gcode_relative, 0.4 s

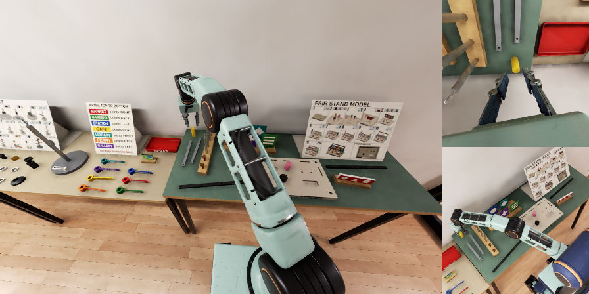R 689 349 102, 28 7 -96, -25 97 0, 40. Base. Camera 1 140 618, 70 4 -72, 6 -100 0

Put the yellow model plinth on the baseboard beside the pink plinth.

G91 G1 X1.5 Y2.3 Z-30.0
